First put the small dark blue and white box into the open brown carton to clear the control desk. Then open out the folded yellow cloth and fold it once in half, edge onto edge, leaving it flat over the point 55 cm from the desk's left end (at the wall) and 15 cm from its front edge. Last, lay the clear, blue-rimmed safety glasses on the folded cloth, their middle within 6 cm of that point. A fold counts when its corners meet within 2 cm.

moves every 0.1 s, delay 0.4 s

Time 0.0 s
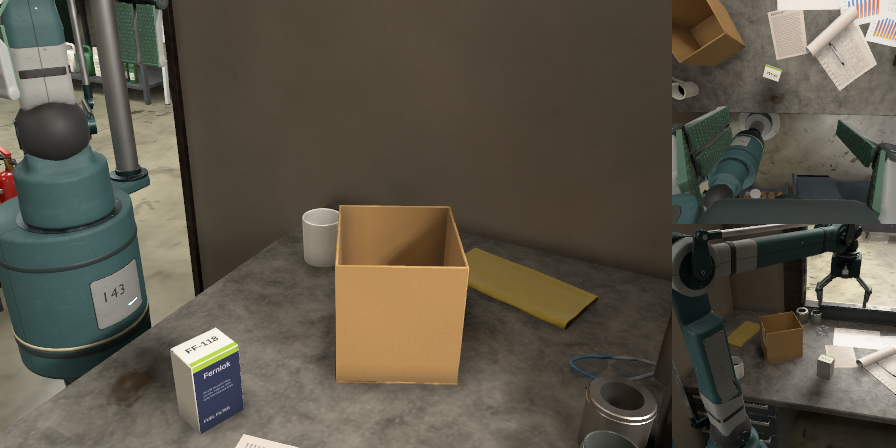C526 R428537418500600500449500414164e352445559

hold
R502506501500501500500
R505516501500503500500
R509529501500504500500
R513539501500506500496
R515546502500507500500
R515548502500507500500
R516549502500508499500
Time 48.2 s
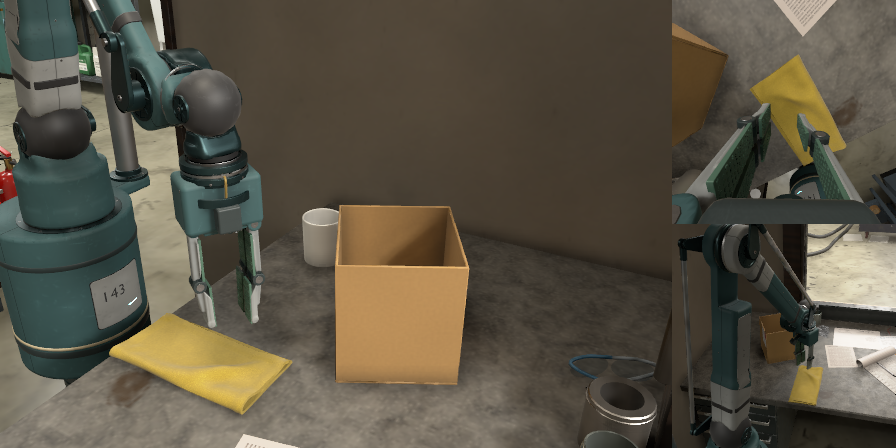C526 R454628446501600500412501453045e376448529

R495521501
R498523500
R501521501
R506515507
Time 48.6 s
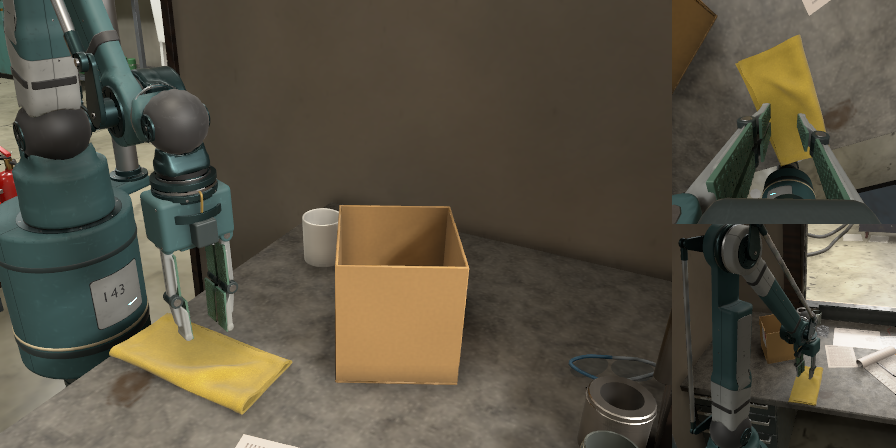C526 R444635449501600500422501437045e375448528

R510508513
R514503518
R517503521
R518503522
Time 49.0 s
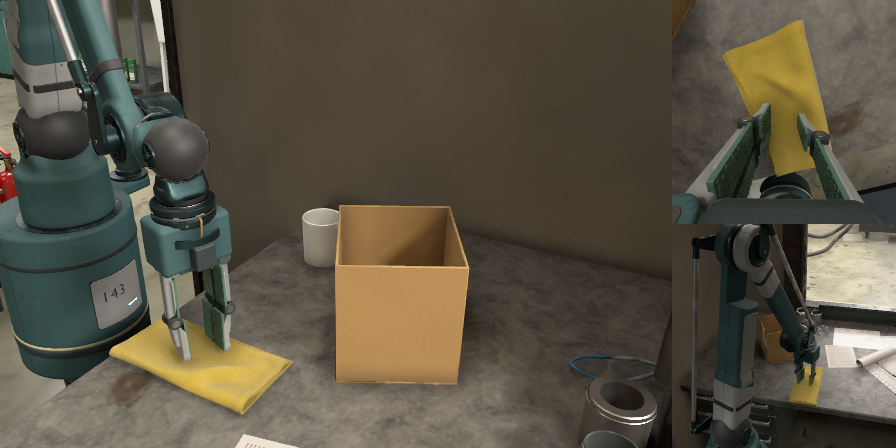C526 R443645449501600499423500436045e382450520

R517503521
R516502520
R514502518
R509503511
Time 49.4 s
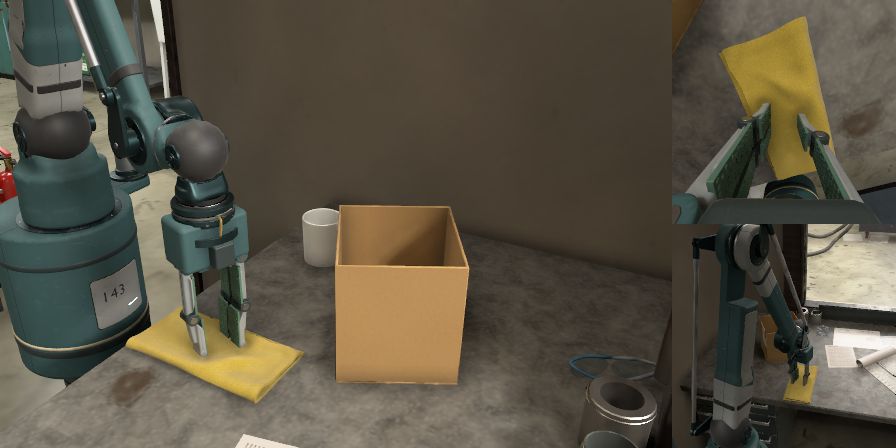C526 R449647456500600499423499436045e385451521

hold
hold
hold
R501492500
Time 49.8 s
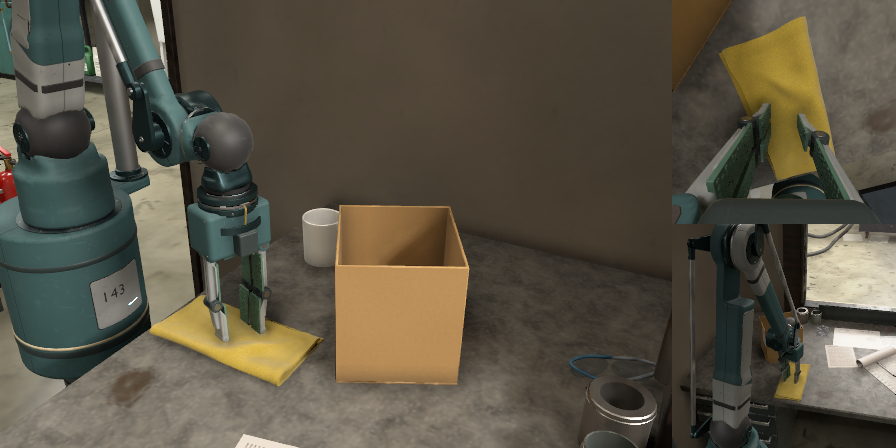C526 R456647465499600499423499436045e387451524

R501479500
R502465500
R503454499
R502448499
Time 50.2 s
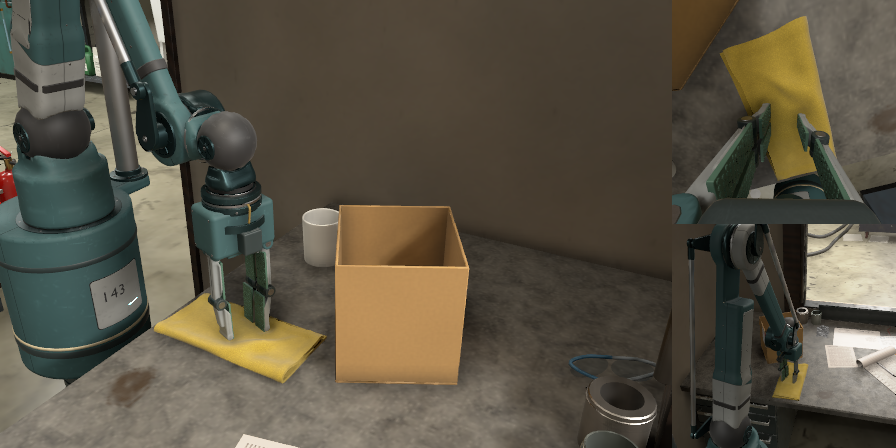C526 R456647466500600500423500436045e388451524

R503447498
R505447498
R507448498
R513450497
